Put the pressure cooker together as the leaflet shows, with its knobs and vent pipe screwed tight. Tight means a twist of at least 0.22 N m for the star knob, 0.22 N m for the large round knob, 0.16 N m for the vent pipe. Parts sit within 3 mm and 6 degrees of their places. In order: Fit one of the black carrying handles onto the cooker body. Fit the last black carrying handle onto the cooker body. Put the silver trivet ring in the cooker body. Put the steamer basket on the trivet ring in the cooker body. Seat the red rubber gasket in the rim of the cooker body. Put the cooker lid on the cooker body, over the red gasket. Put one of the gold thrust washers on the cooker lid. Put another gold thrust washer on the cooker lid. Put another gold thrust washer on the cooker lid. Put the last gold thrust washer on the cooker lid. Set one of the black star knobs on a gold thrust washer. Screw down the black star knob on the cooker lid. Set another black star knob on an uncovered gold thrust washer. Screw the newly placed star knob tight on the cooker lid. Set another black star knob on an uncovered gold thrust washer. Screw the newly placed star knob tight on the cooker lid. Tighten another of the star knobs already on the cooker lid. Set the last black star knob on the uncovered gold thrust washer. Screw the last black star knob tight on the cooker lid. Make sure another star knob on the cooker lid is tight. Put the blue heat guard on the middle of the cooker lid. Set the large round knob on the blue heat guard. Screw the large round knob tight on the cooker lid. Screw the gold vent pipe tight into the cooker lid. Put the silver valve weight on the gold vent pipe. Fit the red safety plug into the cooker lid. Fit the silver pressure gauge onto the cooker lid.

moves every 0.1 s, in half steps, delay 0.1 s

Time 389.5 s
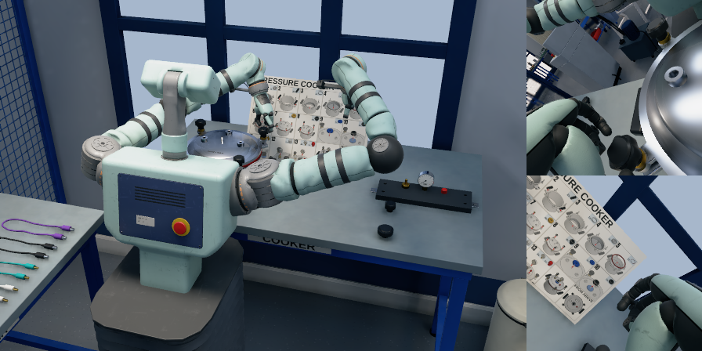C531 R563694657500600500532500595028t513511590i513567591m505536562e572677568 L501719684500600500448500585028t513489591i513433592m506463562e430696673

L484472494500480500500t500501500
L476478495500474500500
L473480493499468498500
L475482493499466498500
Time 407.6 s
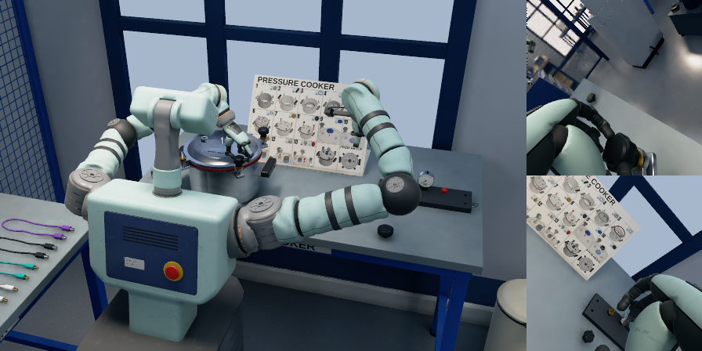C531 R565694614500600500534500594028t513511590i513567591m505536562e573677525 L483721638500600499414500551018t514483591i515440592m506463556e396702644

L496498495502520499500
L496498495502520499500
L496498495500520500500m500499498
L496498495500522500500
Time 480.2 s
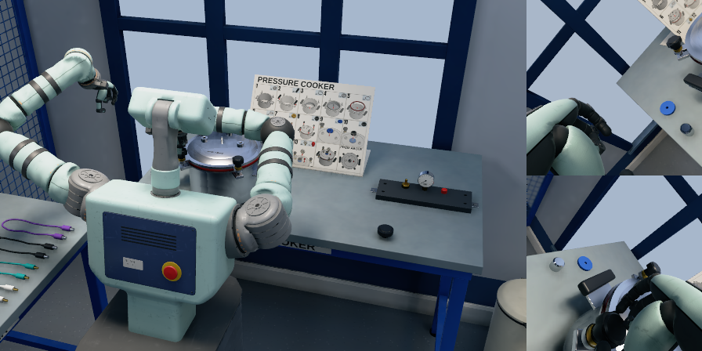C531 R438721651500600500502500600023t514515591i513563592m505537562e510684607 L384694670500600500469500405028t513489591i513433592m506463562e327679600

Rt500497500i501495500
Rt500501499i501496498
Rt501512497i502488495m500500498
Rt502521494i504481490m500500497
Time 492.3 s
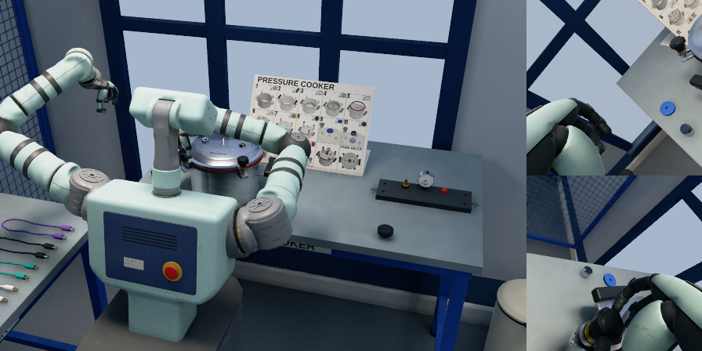C531 R442721648500600499461501592019t516517591i519560592m506537558e521695608 L384693670500600500469500405028t513489591i513433592m506463562e327679600

Rm500500498
R503498497501504502500m500500498
R503498497501512502500
R503498497502518499500t505523490m500500498
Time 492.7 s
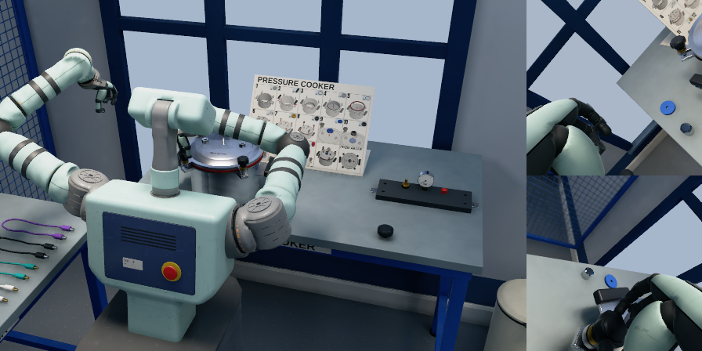C531 R441721647499600499461501592019t512518591i514561592m506537555e521695608 L383694670500600500469500405028t513489591i513433592m506463562e327679600

R503498497502520499500
R503498497500520500500e490494501
R503498497500520500500
R503498497502520499500
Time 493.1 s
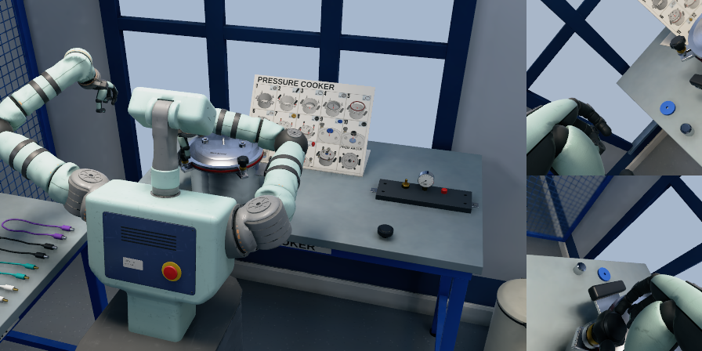C531 R441721647500600499474501596018t510518591i514560592m506537553e519692608 L383694670500600500469500405028t513489591i513433592m506463562e327679600

R503498497502522501500
R503498497501522502500
R503498497500520500500
R503498497500522500500t510523490m500501499
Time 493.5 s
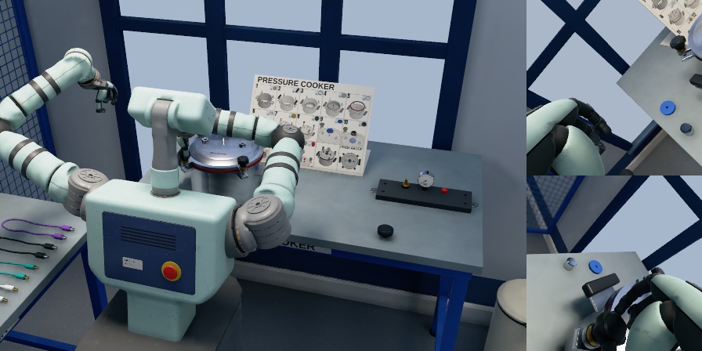C531 R441721647499600500488500599018t508518591i514560592m506537553e517689608 L383694670500600500469500405028t513489591i513433592m506463562e327678600

R503498495502522499500
R505498494502518499500
hold
Rt513523490i504478488
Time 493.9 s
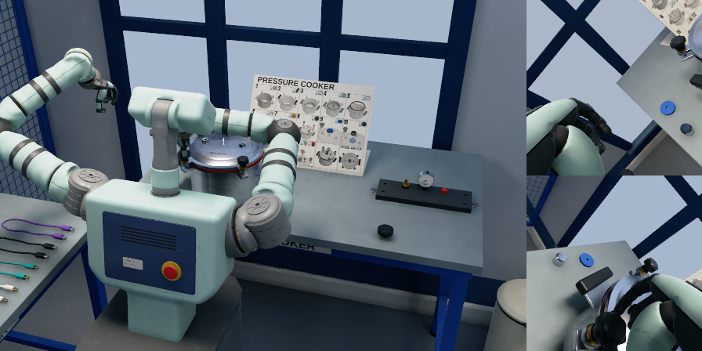C531 R441721647500600500501500600018t507518591i515560592m506538552e515685607 L383694670500600500469500405028t513489591i513433592m506463562e327678600

hold
hold
R503496495500500500500
hold
hold
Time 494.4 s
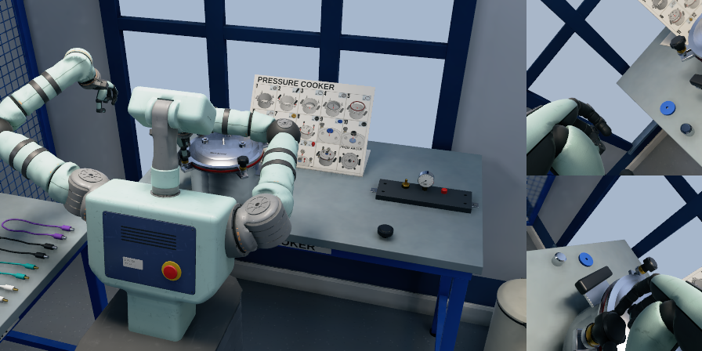C531 R441721648500600500500500600018t508518591i514560592m506538552e515685607 L383694670500600500469500405028t513489591i513433592m506463562e327678600

L501496496
Rt508515495i502485494
Rt501503499i500497499
Rt500499500i500501500
Rt500498500i500502500
Rt500497500i500502500
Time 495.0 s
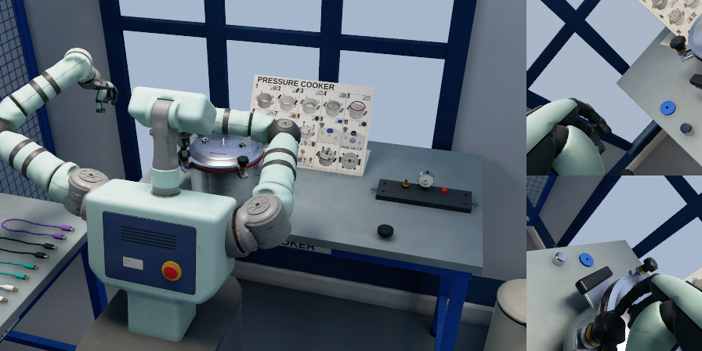C531 R441721647500600500500500600019t507518591i514561592m506538552e515685607 L383694670500600500469500405028t513489591i513433592m506463562e327678600

Rt500497500i500502500
Rt501495500i499505499m500499503
Rt503496500m500499505
Rt504498500
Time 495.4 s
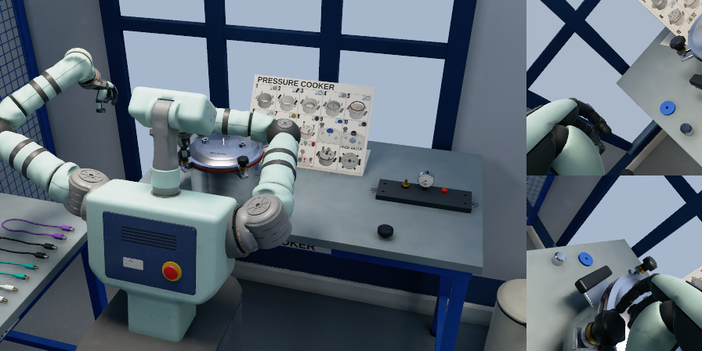C531 R441721647500600500501500600025t508514591i514565592m506538553e514685607 L383694670500600500469500405028t513489591i513433592m506463562e327678600

Rt504499500m500500505
Rm500500505
hold
Ri500499500m500500503
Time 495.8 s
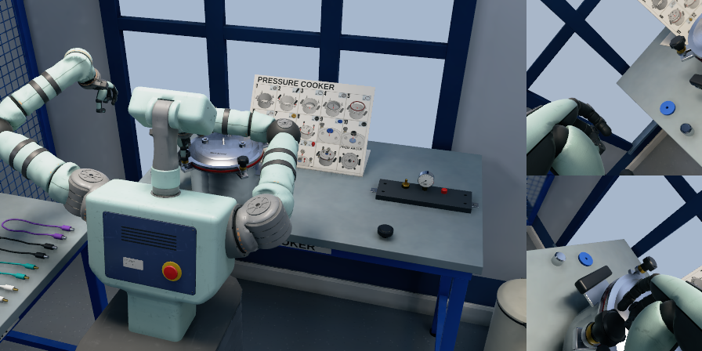C531 R441721647500600500501500600028t512511591i513568591m506537560e514685607 L383694670500600500469500405028t513489591i513433592m506463562e327678600

hold
hold
R501498498500480500500
R501498498500456500500
R503498497501444502500
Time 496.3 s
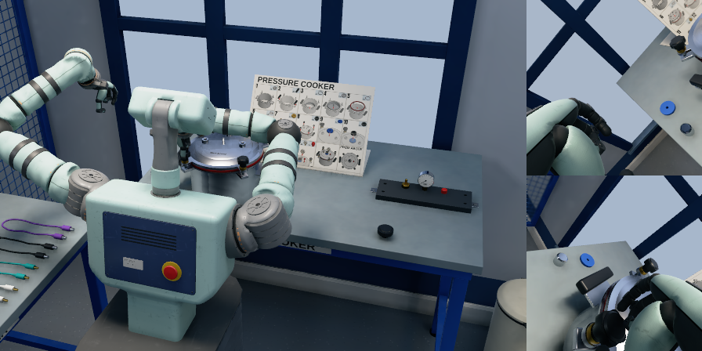C531 R441721647500600500495500600028t513511591i513567591m506537562e515686607 L383694670500600500469500405028t513489591i513433592m506463562e327678600

R503498497501446502500
R501498498500468500500
R499496498500490500500
hold
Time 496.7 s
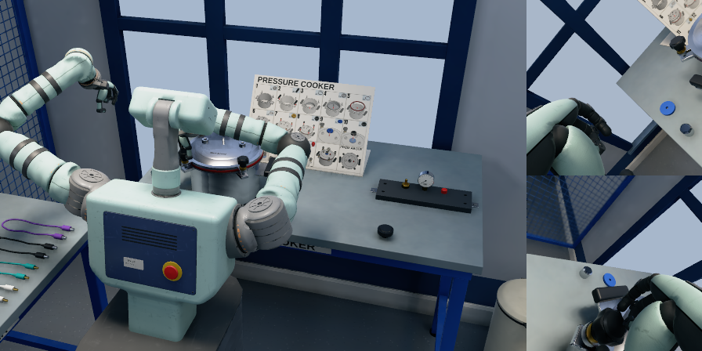C531 R442721647500600500461500592028t513511591i513567591m506537563e521695608 L384694670500600500469500405028t513489591i513433592m506463562e327678600

Rt501503500i500497500
R503498497t501505500i500495500
Rt501505500i501495500
Ri501495500
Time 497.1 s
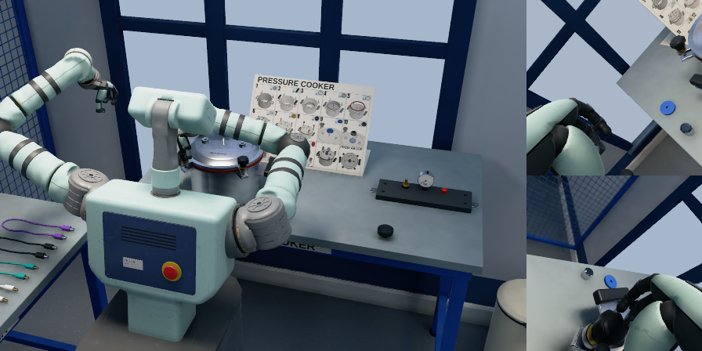C531 R441721647500600500460500592024t513514591i513564591m506537563e521696608 L383694670500600500469500405028t513489591i513433592m506463562e327678600

Ri500497500
Rt500501499i501496499
Rt501510497i502488495m500500498
Rt502519493i504481490m500500497
Rt502521493i504479489
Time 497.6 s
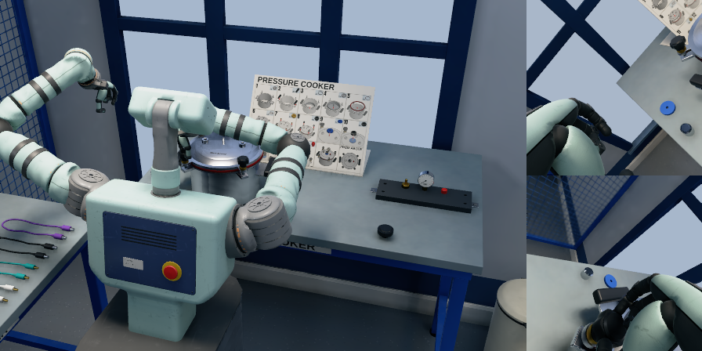C531 R441721647500600500460500592019t514517590i514560591m506537561e521696608 L383694670500600500469500405028t513489591i513433592m506463562e327678600

Rt502522492i504477488m500500497
Rt502523491
Rm500500497
hold
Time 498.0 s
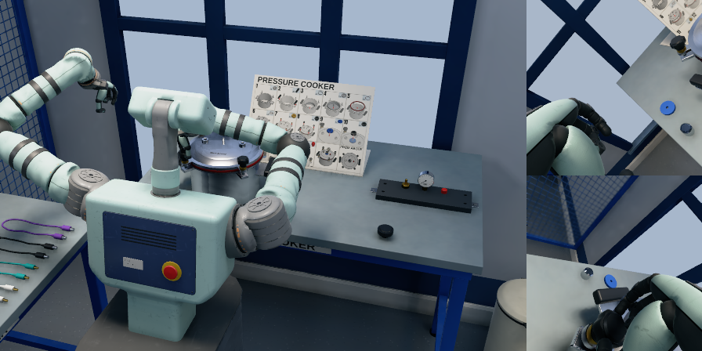C531 R441721647500600500460500592019t513517591i514560592m506537558e521696608 L383694670500600500469500405028t513489591i513433592m506463562e327678600

R503498497500508500500
R503498497500516500500m500500498
R503498497500520500500
R503498497502520499500
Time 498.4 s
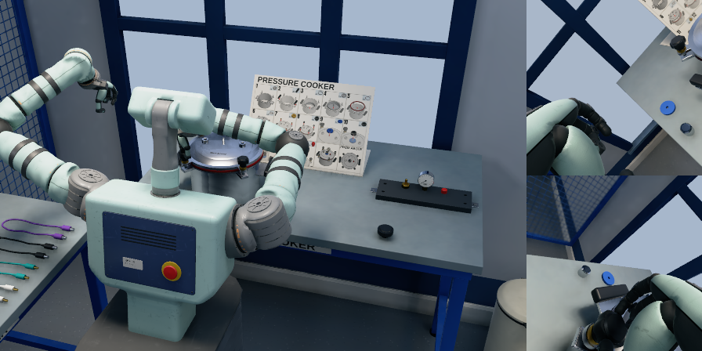C531 R441721647500600499467501594019t511517591i514560592m506537555e520694608 L383694670500600500469500405028t513489591i513433592m506463562e327678600

R503498497502520501500m500500498
R503498497501520502500
R503498497500520500500
R503498497502520499500
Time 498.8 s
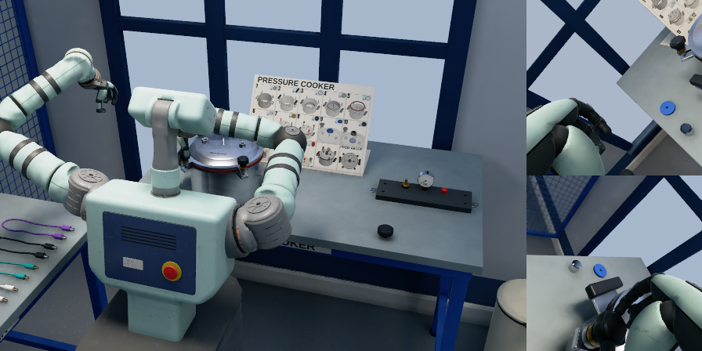C531 R441721647499600499481500598018t510518591i514560592m506537553e519690608 L383694670500600500469500405028t513489591i513433592m506463562e327678600

R503496497502522499500
R505496496500522500500t509523490m500501499
R505498494501522502500
R505496494500520500500e485490500
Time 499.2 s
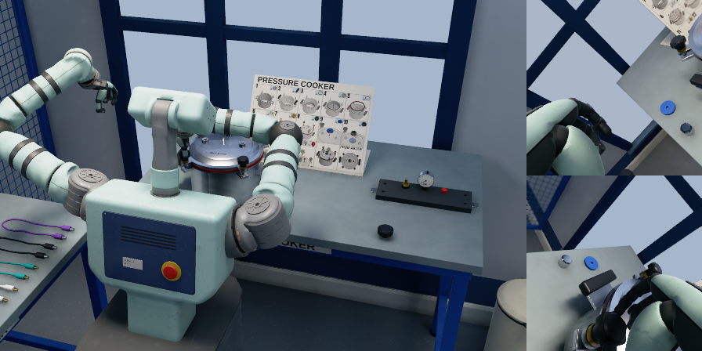C531 R441721648500600500495500600018t508518591i514560592m506538553e516686607 L383694670500600500469500405028t513489591i513433592m506463562e327678600

R503496495500514500500
hold
Rt512523489
hold
hold
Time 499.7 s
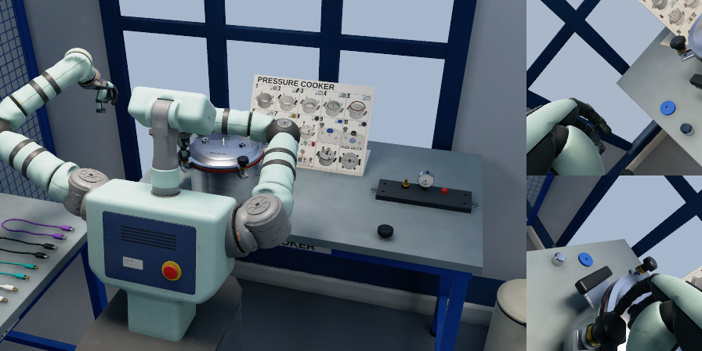C531 R441721648500600500501500600018t507518591i515560592m506538552e514685607 L383694670500600500469500405028t513489591i513433592m506463562e327678600

R503496495500500500500
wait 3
Rt508515495i502485494
Rt501503499i500497499
Rt500499500i500501500
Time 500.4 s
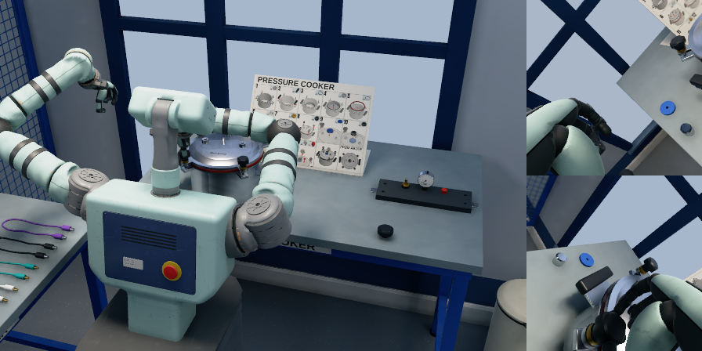C531 R441721647500600500500500600018t508518591i515560592m506538552e515685607 L383694670500600500469500405028t513489591i513433592m506463562e327678600

Rt499498500i499501500
R501498498t500497500i499502500
Rt500497500i500502500
Rt501494500i499506499m500499503
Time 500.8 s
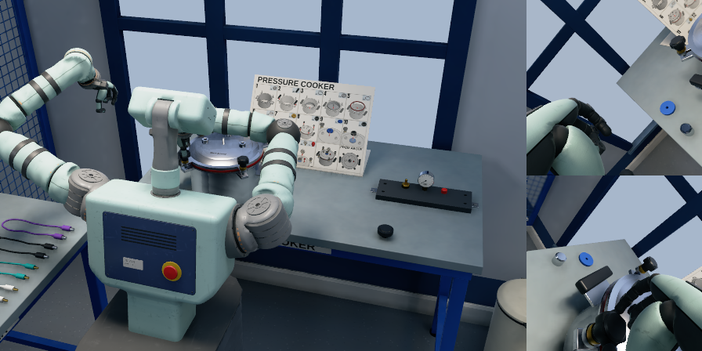C531 R441721647500600500501500600022t507516591i514563592m506538552e514685607 L383694670500600500469500405028t513489591i513433592m506463562e327678600

R501496498t503496500i499505499m500498506
Rt504498500m500498506
Rt504499500i499500500m500500505
Rm500501504
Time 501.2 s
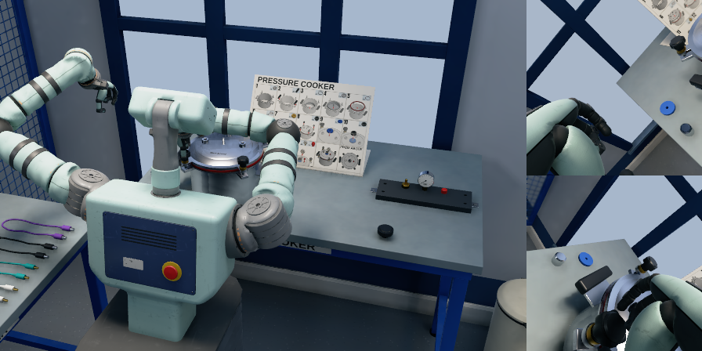C531 R441721647500600500501500600028t510512591i513568591m506536558e514685607 L383694670500600500469500405028t513489591i513433592m506463562e327678600

Rt502500500
Rm500500502
hold
hold
R503482497500502500500
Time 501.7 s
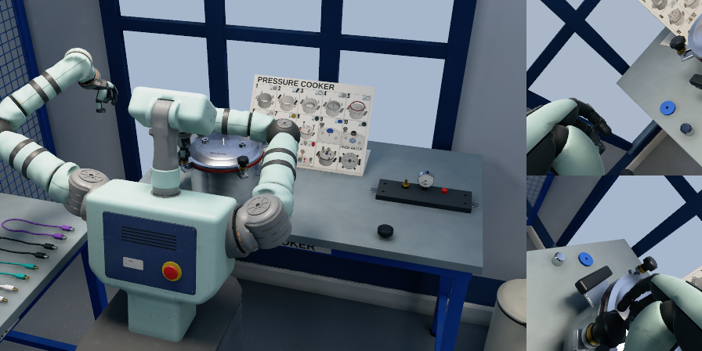C531 R441721647500600500501500600028t513511591i513567591m506536562e514685607 L383694670500600500469500405028t513489591i513433592m506463562e327678600

R508468500t500499500i500502500
R534468515502496499500
R560474532500492500500t500499500
R578478545500488500500
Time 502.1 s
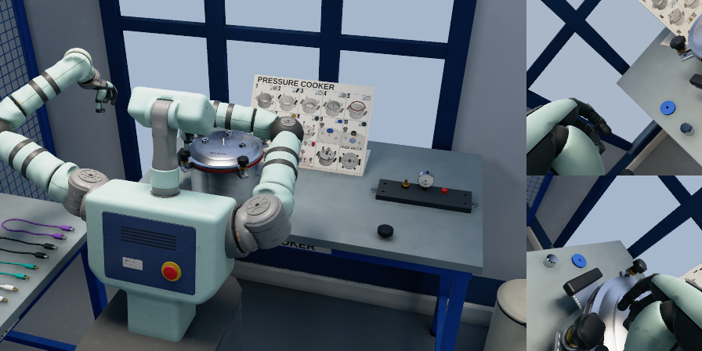C531 R446716650500600500500500600029t513511591i513569591m506536562e517683606 L383694670500600500469500405028t513489591i513433592m506463562e327678600

R587480551500486500500
R588478551500486500500
R588476551502486499500
R588484551502486499500
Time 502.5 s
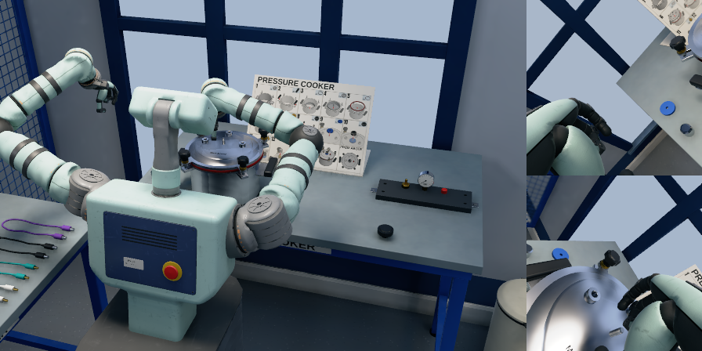C531 R465712662500600499489501599030t513510591i513569591m506536562e529688604 L384694670500600500469500405028t513489591i513433592m506463562e327678600

R588494551502486499500
R589502552502484499500
R589504552500484500500
R587502551500486500500
